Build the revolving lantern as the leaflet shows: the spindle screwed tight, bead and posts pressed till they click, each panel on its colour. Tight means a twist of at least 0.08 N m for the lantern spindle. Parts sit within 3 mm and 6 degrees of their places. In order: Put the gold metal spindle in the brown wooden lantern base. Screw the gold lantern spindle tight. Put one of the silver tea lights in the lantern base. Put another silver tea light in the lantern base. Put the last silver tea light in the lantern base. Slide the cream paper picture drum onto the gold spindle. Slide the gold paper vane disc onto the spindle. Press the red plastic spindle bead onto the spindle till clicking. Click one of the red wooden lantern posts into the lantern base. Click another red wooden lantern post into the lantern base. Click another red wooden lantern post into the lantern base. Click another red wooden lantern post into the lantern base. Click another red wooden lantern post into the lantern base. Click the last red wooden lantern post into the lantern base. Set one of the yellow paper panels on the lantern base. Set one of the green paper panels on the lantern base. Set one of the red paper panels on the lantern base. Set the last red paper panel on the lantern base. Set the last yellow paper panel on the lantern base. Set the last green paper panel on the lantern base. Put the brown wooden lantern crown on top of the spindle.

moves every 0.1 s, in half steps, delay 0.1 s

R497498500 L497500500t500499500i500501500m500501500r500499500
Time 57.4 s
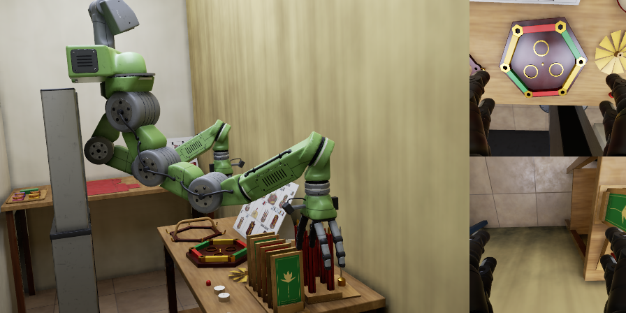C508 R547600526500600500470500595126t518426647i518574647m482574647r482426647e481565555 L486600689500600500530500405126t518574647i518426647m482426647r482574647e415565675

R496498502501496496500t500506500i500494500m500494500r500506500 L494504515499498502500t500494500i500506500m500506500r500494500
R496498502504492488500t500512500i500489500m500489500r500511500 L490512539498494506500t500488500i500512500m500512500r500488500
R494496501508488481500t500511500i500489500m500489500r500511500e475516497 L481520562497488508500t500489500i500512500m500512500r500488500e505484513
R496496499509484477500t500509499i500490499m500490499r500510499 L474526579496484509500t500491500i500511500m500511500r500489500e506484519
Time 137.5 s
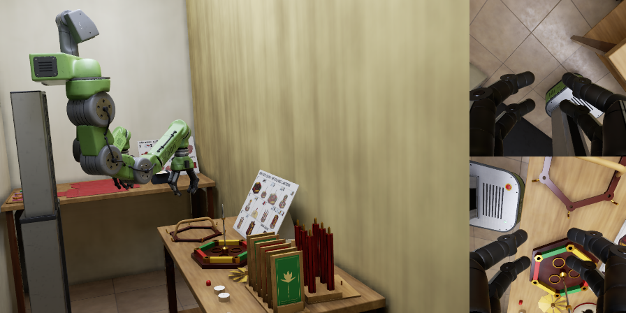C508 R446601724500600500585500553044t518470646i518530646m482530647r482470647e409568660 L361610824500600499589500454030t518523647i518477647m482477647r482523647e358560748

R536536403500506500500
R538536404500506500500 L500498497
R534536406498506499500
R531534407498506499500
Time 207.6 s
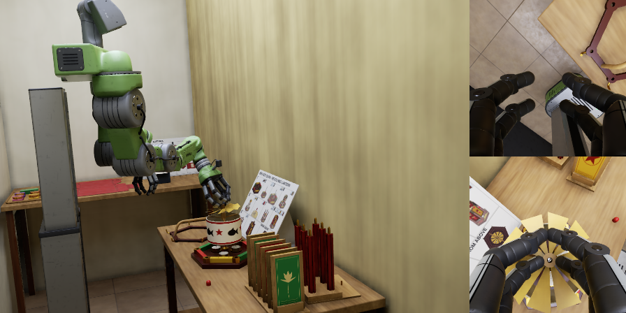C508 R486604686545579459432500426000t519494647i518506647m482517647r482489647e436552638 L395609781499600499589500453030t518523647i518477647m482477647r482523647e392559705

hold
hold
hold
R500500497
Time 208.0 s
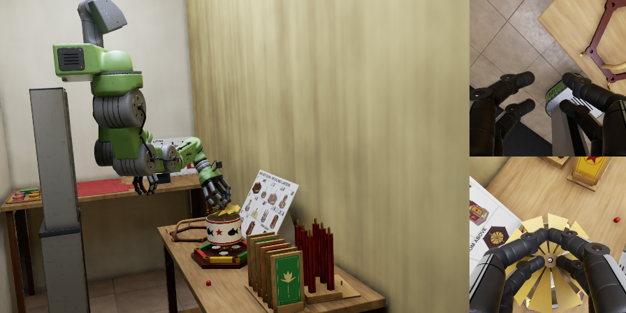C508 R486604686546579459433500426000t519494647i518506647m482517647r482489647e436553638 L395609781500600499589500454030t518523647i518477647m482477647r482523647e392559705

hold
R500504497
R498506499
R498504499
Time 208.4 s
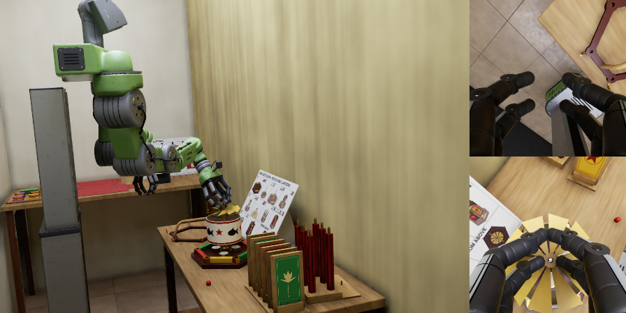C508 R486605686545579459433500426000t519494647i518506647m482517647r482489647e436553638 L395609781499600499589500453030t518523647i518477647m482477647r482523647e392559705

hold
hold
hold
Rt500500498i500497497m500495498r500505497
Rt500491500i500508499m500501499r500496499
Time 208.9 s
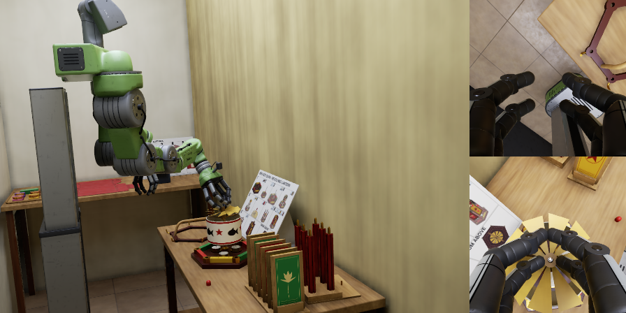C508 R486605686545579459433500426000t519493647i518506647m482517647r482489647e436553638 L395609781499600499589500453030t518523647i518477647m482477647r482523647e392559705

R499494497t500485500i500515499m500504500r500490499
R498476499i500515501m500505500r500489500
R498456499t500492500
R495454487503494502500i500505500m500502500r500497500
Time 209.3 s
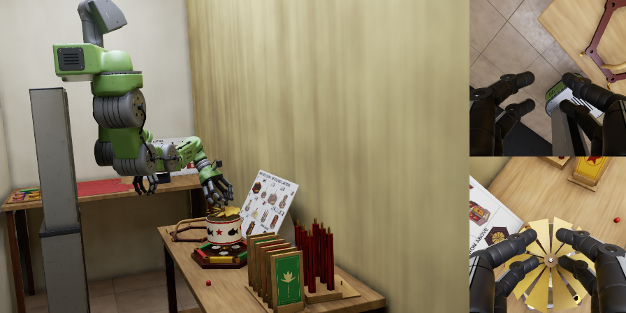C508 R486600687546579459433500426025t519479647i518520647m482522647r482479647e436551638 L395609781499600499589500453030t518523647i518477647m482477647r482523647e392559705

R493464471504486505500
R492482448506474509500
R489500429508464513500
R487518413509454518500
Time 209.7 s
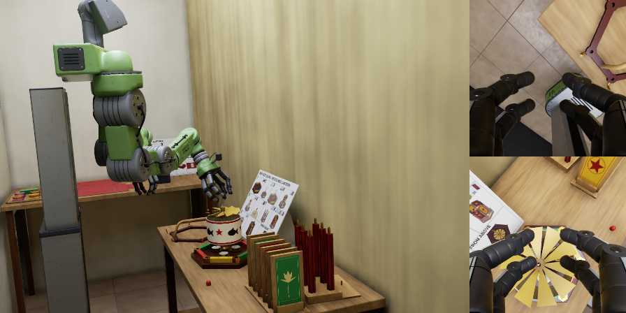C508 R485597678547584472447501415028t519478647i518522646m482522647r482478646e433555622 L395609781499600499589500453030t518523647i518477647m482477647r482523647e392559705

R486530405508446523500
R483544405507442525500
R483554413505440525500e466542384
R486566419502440526500e465538403 Le500504503
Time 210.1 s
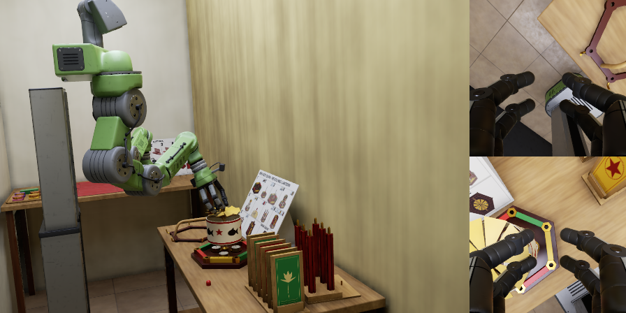C508 R481605659538593496487500401028t519478647i518522646m482522646r482478646e426565594 L395609781500600499589500454030t518523647i518477647m482477647r482523647e392560706

R488578423499442526500
R487588428497442525500
R485592431494444523500
R485592434492444521500
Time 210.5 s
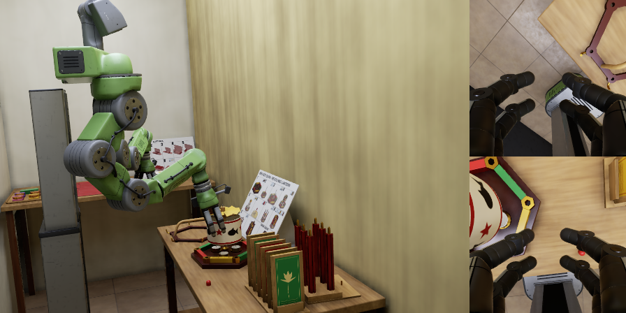C508 R478624644519598506530500405028t519478647i518522646m482522646r482478646e418570580 L395609781499600499589500454030t518523647i518477647m482477647r482523647e392560706

R488588433491444520500
R486586436490446518500
R481582443489448516500
R485566458490460510500
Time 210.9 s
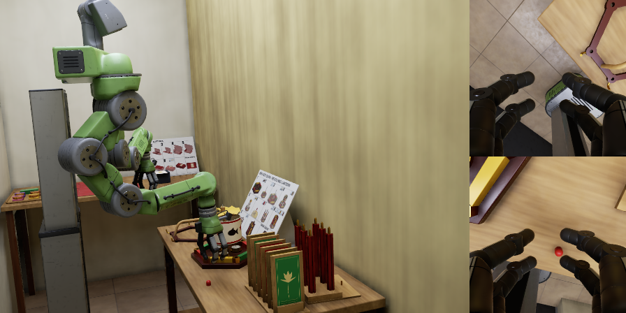C508 R475642631503600503565500424028t519478647i518522646m482522646r482478646e416572578 L395609781500600499589500453030t518523647i518477647m482477647r482523647e392560706

R489550473494476505500
R495532487
R498516492500496500500
R501504496500498500500
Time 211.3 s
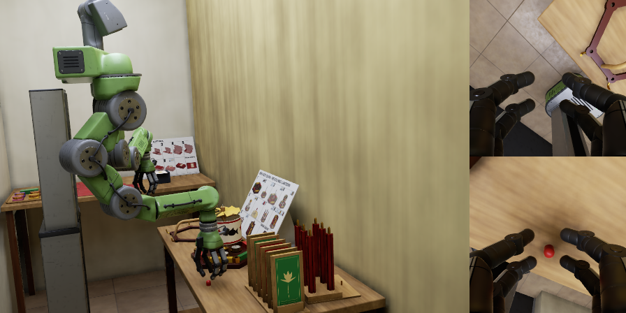C508 R474650627500600500574500432028t519478647i518522646m482522646r482478646e415574578 L395609781499600499589500453030t518523647i518477647m482477647r482523647e392560706

hold
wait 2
R498508499
R497516501
R497520500
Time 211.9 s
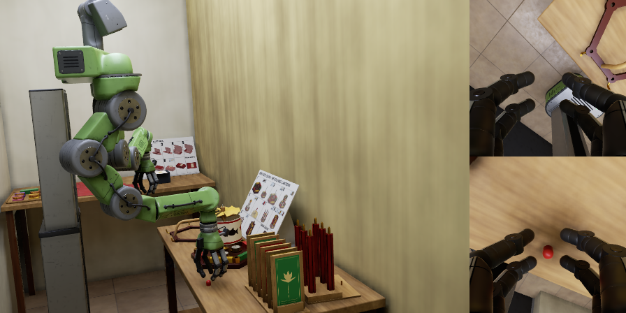C508 R474652627500600500574500433028t519478647i518522646m482522646r482478646e416574579 L395609781499600499589500453030t518523647i518477647m482477647r482523647e392560706

R500520500
R501516498
R501510498
R500504497
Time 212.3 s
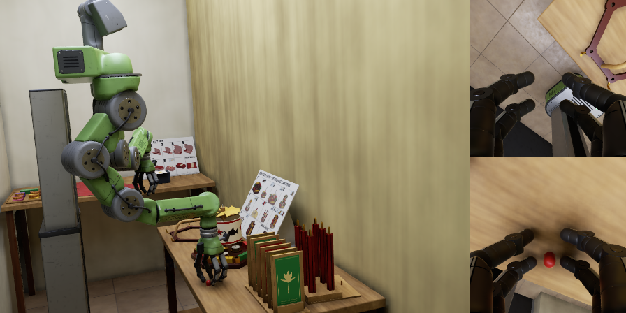C508 R474655627500600500574500433028t519478647i518522646m482522646r482478646e416575579 L395609781499600499589500453030t518523647i518477647m482477647r482523647e392560706

R498502496
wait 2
R496502495t500505500i500495500m500496500r500504500
hold
Rt500505500m500496500r500504500
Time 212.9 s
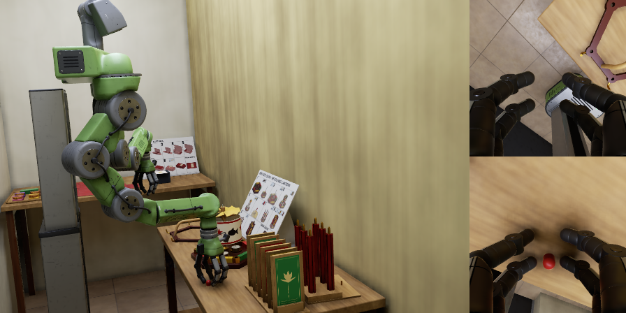C508 R474656627500600500574500433024t519480647i518520646m482521646r482480646e416575579 L395609781499600499589500453030t518523647i518477647m482477647r482523647e392560706

Rt500505500i500495500m500496500r500504500
Rt500505500m500496500r500504500
Rt500505500i500495500m500496500r500504500
Rt500505500i500495500m500496500r500504500
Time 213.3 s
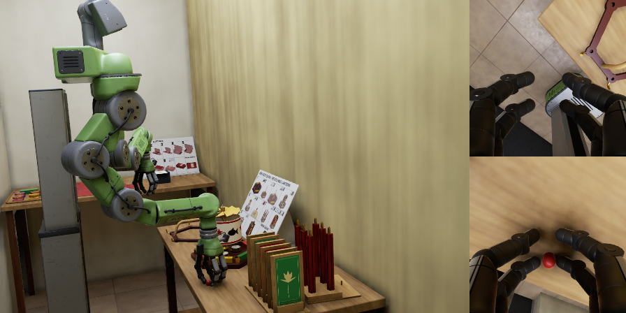C508 R474656627500600500574500433012t519487647i518515646m482516646r482484646e416575579 L395609781499600499589500453030t518523647i518477647m482477647r482523647e392560706

Rt500505500i500495500m500496500r500504500
Rt500505500i500495500m500501500r500499500
Rt500505500i500495500m500501500r500499500
Rt500504500i500495500
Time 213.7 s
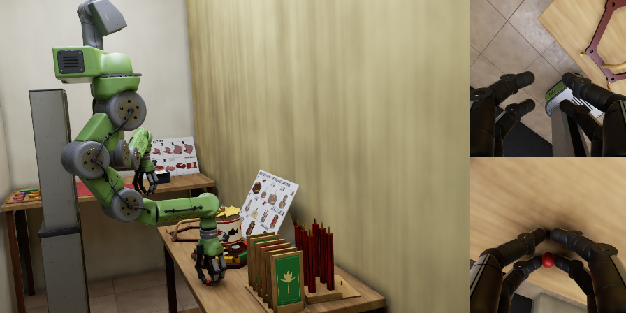C508 R474656627500600500574500433001t519493647i518509647m482515647r482485646e416575579 L395609781499600499589500453030t518523647i518477647m482477647r482523647e392560706

Rt499500500i500499500m500499500r500501500
Rt500503498i500495497m500494498r500506498
Rt500508496i500489495m500488496r500512496
Rt500510496i500486494m500485495r500514495
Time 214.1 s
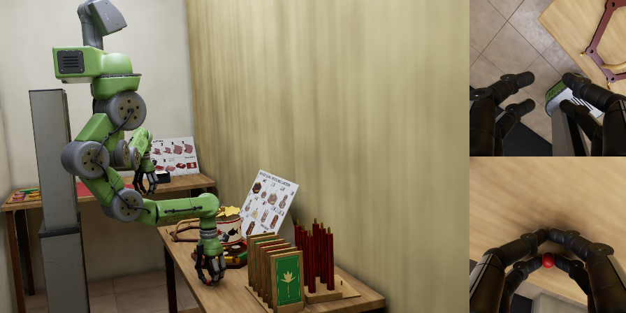C508 R473656627500600500574500433000t519495646i518507646m482514646r482486646e416575579 L395609781499600499589500453030t518523647i518477647m482477647r482523647e392560706

Rt500509496i500487494
Rm500487495
R498500499
R498492496
R498482496
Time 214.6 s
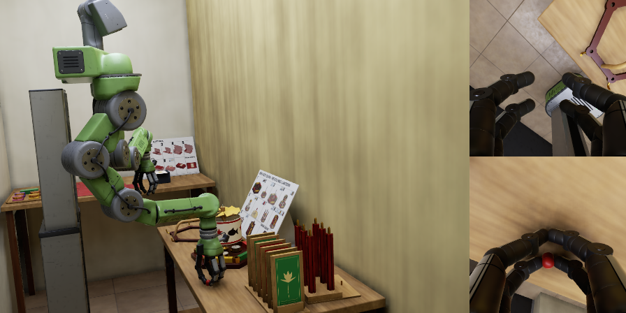C508 R473655627500600500574500433000t518495646i518506646m482514646r482487646e416575579 L395609781499600499589500453030t518523647i518477647m482477647r482523647e392560706

R500470497r500513495
R500460500
R498458499
R500462500
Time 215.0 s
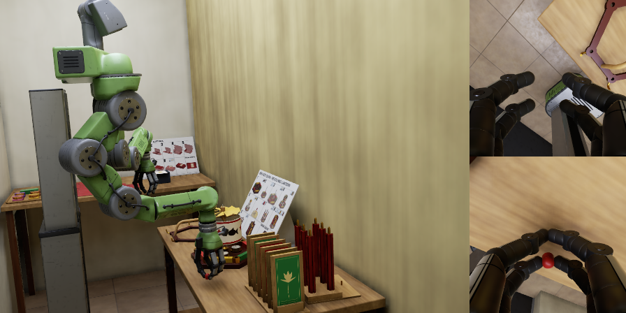C508 R473648627500600500574500433000t518495646i518506646m482514646r482487646e415573578 L395609781499600499589500453030t518523647i518477647m482477647r482523647e392560706

R500476500
hold
hold
hold
hold
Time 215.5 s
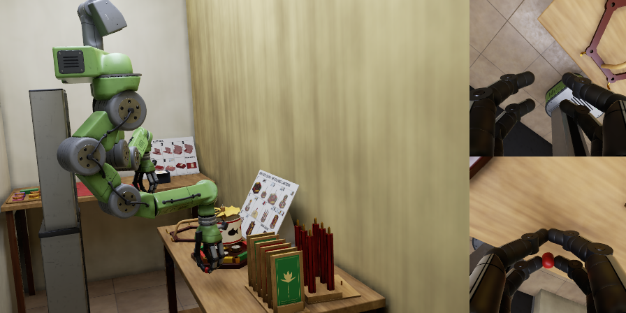C508 R473645627500600500574500433000t518495646i518506646m482514646r482487646e415572578 L395609781499600499589500453030t518523647i518477647m482477647r482523647e392560706

hold
R500500497
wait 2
R505482511
R509460526
R512438542
R513424555
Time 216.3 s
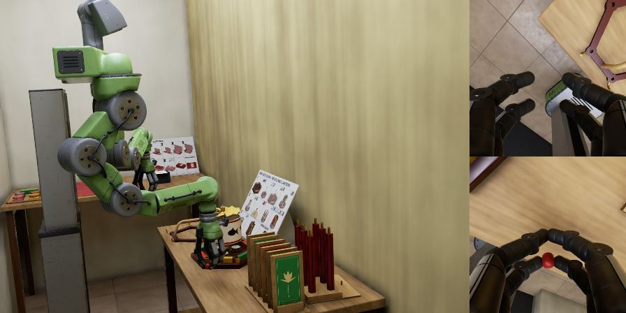C508 R474639631500600500574500433000t518495646i518506646m482514646r482487646e418571580 L395609781499600499589500453030t518523647i518477647m482477647r482523647e392560706

R517418563500502500500
R519414567
R519414567
R520418565
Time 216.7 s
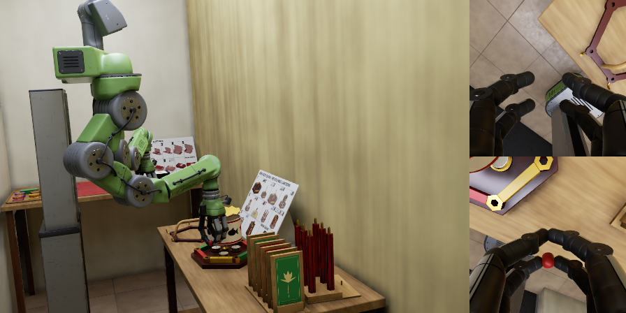C508 R478621645501600500573499432000t518495646i518506646m482514646r482487646e427565590 L395609781499600499589500453030t518523647i518477647m482477647r482523647e392560706

R520426570
R521434575
R519444581
R518450583
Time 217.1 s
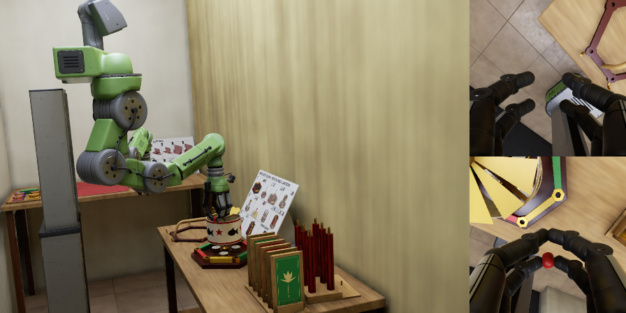C508 R483606661500600499573499432000t518495646i518506646m482514646r482487646e437557604 L395609781499600499589500453030t518523647i518477647m482477647r482523647e392560706

R518458586
R519464589
R516476582503498499500
R513486570
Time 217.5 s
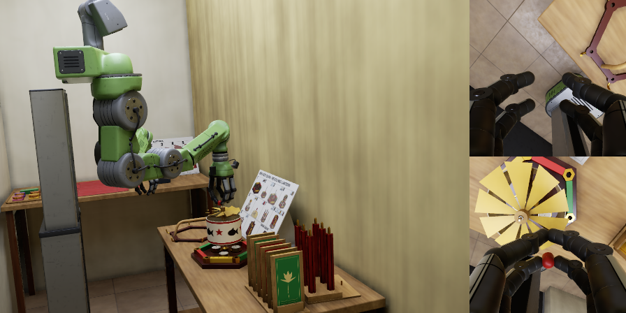C508 R486598680500600499573499432000t518495646i518506646m482514646r482487646e445550620 L395609781499600499589500453030t518523647i518477647m482477647r482523647e392560705

R508500545
R502510521
R500514507
R499510502
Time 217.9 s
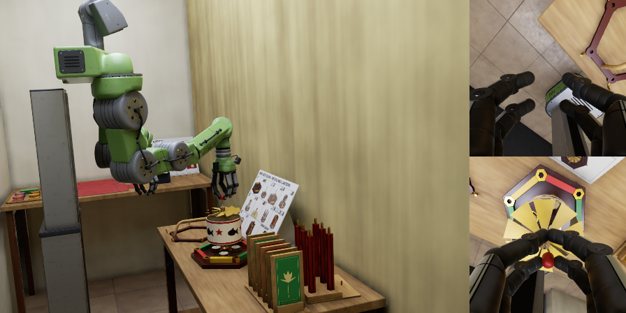C508 R488599689500600499574500432000t518495646i518506646m482514646r482487646e447549625 L395609781499600499589500453030t518523647i518477647m482477647r482523647e392560705

R497506501500500500500
R497504501
hold
hold
